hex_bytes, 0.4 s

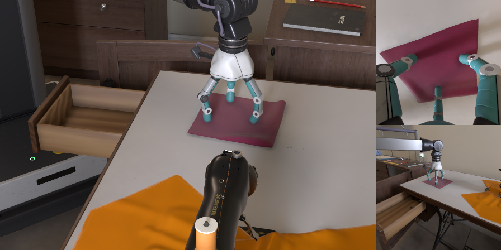R 91 682 1116, 1 100 0, 90 -1 44, 95, tips 0 -56 146, 48 27 146, -48 28 147. Camera 1458, 0 54 84, 100 0 0

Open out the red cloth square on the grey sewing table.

9117FA7F97EF807BA85538008008007F3817804800800800
